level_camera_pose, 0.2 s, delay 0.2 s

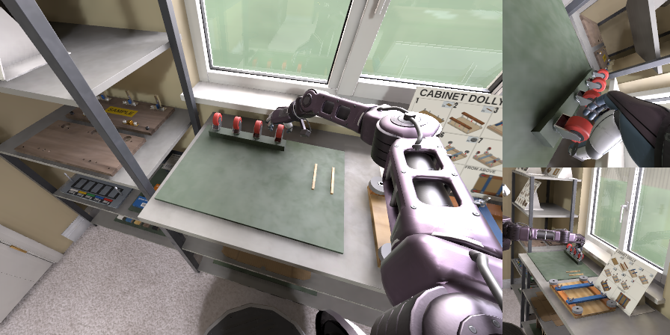R 105 471 595, 12 91 40, -96 0 29, 50, tips 13 8 105, 18 71 106, 3 71 105, -11 71 102, -23 73 92. Base. Head -15 49. Camera 559, 0 75 66, 100 0 0
R526618399512591540404500529050t500500500i500500500m500500500r500500500l500500500 B500500500 E500500

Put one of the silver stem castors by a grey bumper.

R526625399512591540404500529050i500501500 E501500
